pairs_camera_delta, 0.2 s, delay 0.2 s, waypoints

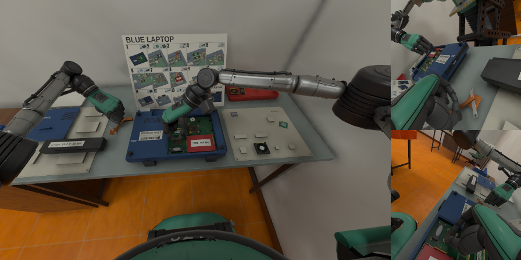R -66 23 478, 0 75 66, -100 6 -7, 3, tips 15 34 124, 16 59 125, 6 44 74, -10 40 66, -22 39 59. L -328 -31 579, 7 63 78, -90 -30 32, 0, tips 18 -39 106, 19 -51 108, 7 -44 68, -10 -41 60, -22 -41 55. Base. Head -6 46. Camera 453, 1 -60 -80

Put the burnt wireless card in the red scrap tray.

R: position x=+0 y=+0 z=+0 rotation rx=-0.1 ry=+0.0 rz=+0.0 grip=+1 thumb thumb_x=+0 thumb_y=+0 thumb_z=+0 index index_x=+0 index_y=+2 index_z=+0 middle middle_x=+0 middle_y=+0 middle_z=+1 ring ring_x=+0 ring_y=-1 ring_z=-1 little little_x=+1 little_y=+0 little_z=+0 | L: position x=+0 y=+0 z=+0 thumb thumb_x=+0 thumb_y=-2 thumb_z=+0 index index_x=+0 index_y=+1 index_z=-1 middle middle_x=+0 middle_y=+0 middle_z=+0 ring ring_x=+0 ring_y=+0 ring_z=+0 little little_x=+1 little_y=+0 little_z=-1 | base forward=+0 left=+0 turn_left=+0.0
